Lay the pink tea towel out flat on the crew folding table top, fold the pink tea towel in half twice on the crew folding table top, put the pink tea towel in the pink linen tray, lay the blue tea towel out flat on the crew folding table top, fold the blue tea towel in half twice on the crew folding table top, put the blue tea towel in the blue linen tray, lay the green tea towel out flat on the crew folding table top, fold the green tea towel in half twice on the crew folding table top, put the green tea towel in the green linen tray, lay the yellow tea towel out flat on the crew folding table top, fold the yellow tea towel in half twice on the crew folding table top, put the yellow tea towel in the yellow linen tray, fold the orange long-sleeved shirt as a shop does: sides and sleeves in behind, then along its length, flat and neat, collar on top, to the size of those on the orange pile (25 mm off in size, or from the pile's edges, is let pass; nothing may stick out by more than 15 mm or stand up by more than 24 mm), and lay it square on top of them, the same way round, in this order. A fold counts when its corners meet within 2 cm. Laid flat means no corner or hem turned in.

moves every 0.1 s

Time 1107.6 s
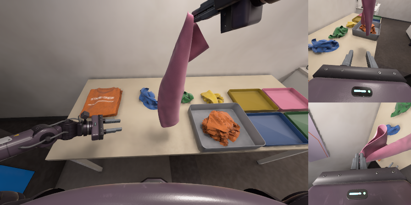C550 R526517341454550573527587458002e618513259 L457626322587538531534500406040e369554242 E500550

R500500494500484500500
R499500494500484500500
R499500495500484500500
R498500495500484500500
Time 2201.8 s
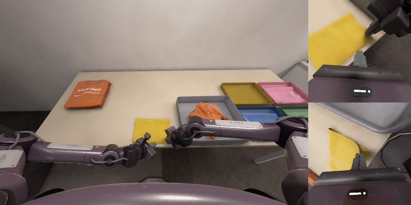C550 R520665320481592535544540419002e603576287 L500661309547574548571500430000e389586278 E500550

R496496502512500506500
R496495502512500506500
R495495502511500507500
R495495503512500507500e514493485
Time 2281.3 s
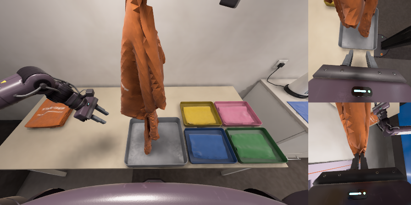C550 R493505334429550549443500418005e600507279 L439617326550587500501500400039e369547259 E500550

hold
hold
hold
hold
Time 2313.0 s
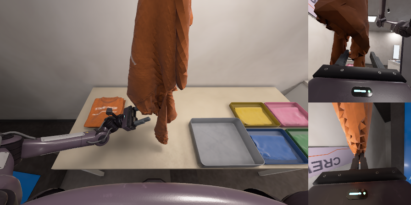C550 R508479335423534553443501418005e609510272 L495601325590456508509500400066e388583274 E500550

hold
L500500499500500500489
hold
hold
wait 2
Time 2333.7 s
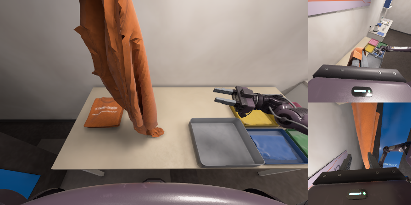C550 R566584337403500525475500403050e632552239 L479489342580538547550500414003e386520274 E500550

hold
hold
hold
hold
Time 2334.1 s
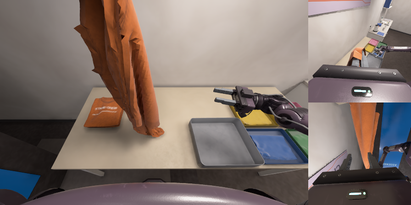C550 R566584337403500525475500403050e632552239 L479489342580538547550500414003e386520274 E500550

hold
hold
hold
hold
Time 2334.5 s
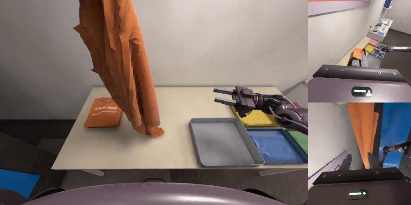C550 R566584337403500525475500403050e632552239 L479489342580538547550500414003e386520274 E500550

hold
hold
hold
hold
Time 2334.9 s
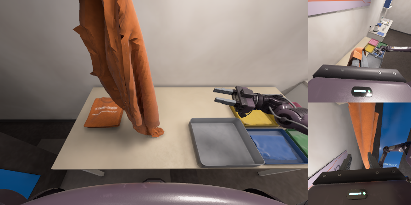C550 R566584337403500525475500403050e632552239 L479489342580538547550500414003e386520274 E500550

hold
hold
hold
hold
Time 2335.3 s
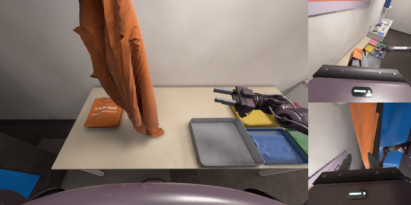C550 R566584337403500525475500403050e632552239 L479489342580538547550500414003e386520274 E500550

hold
hold
hold
hold
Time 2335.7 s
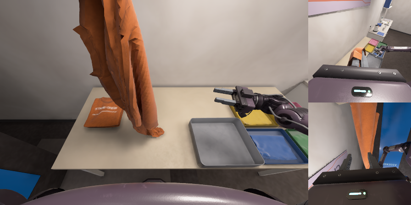C550 R566584337403500525475500403050e632552239 L479489342580538547550500414003e386520274 E500550

hold
hold
hold
hold
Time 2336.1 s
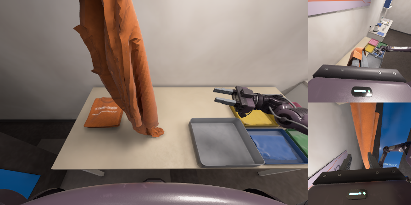C550 R566584337403500525475500403050e632552239 L479489342580538547550500414003e386520274 E500550

hold
hold
hold
hold
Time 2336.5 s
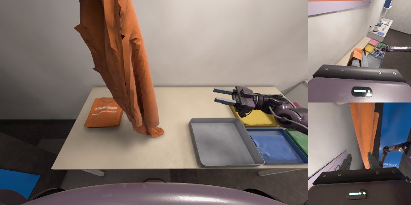C550 R566584337403500525475500403050e632552239 L479489342580538547550500414003e386520274 E500550

hold
hold
hold
hold
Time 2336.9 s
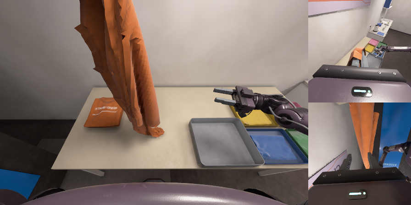C550 R566584337403500525475500403050e632552239 L479489342580538547550500414003e386520274 E500550

hold
hold
hold
hold
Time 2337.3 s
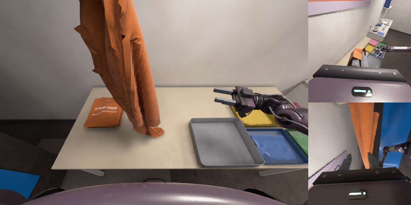C550 R566584337403500525475500403050e632552239 L479489342580538547550500414003e386520274 E500550

hold
hold
hold
hold
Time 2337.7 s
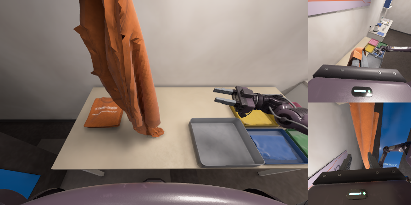C550 R566584337403500525475500403050e632552239 L479489342580538547550500414003e386520274 E500550

hold
hold
hold
hold
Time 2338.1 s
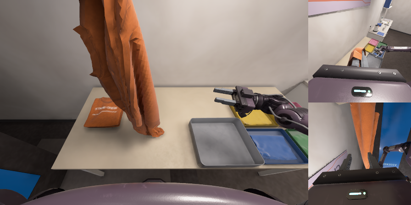C550 R566584337403500525475500403050e632552239 L479489342580538547550500414003e386520274 E500550

hold
hold
hold
hold
hold
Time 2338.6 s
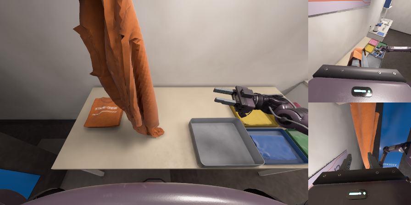C550 R566584337403500525475500403050e632552239 L479489342580538547550500414003e386520274 E500550

hold
hold
hold
hold
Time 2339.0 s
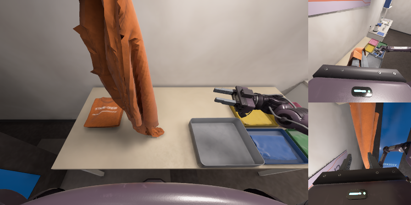C550 R566584337403500525475500403050e632552239 L479489342580538547550500414003e386520274 E500550

hold
hold
hold
hold
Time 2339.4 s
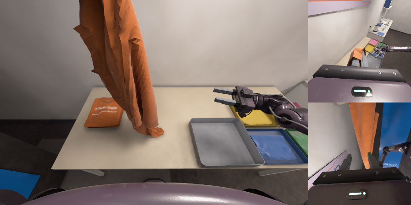C550 R566584337403500525475500403050e632552239 L479489342580538547550500414003e386520274 E500550

hold
hold
hold
hold
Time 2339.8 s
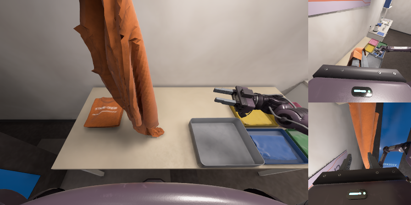C550 R566584337403500525475500403050e632552239 L479489342580538547550500414003e386520274 E500550

hold
hold
hold
hold
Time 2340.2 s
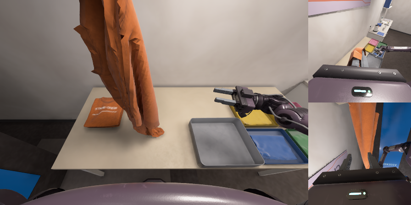C550 R566584337403500525475500403050e632552239 L479489342580538547550500414003e386520274 E500550

hold
hold
hold
hold
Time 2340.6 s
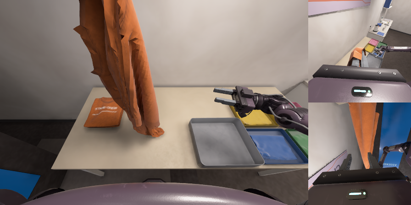C550 R566584337403500525475500403050e632552239 L479489342580538547550500414003e386520274 E500550

hold
hold
L499500498501500501500
L498500499501501502500
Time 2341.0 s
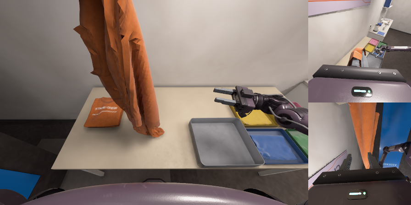C550 R566584337403500525475500403050e632552239 L479489342580538547550501414003e386520274 E500550

L498500499502502504500
L498499498502504506500
L497498497503505508500
L497499498504506510500
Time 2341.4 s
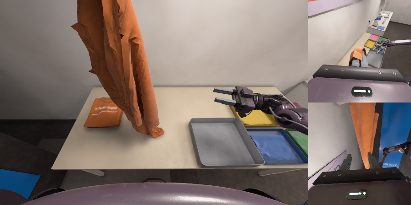C550 R566584337403500525475500403050e632552239 L478489342578545543544509411003e389516275 E500550

L497499498505507512500e516475497
L497498498505507512500e518470493
L496498498505507513500e519469490
L496498498505508513500e522469489
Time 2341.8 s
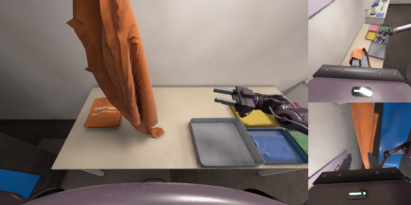C550 R566584337403500525475500403050e632552239 L477488343574556538532521408003e395505272 E500550

L496499498505508512500e524470488
L496499499506508512500e525472488
L496498499506509511500e525474487
L496498498506509510500e524477487
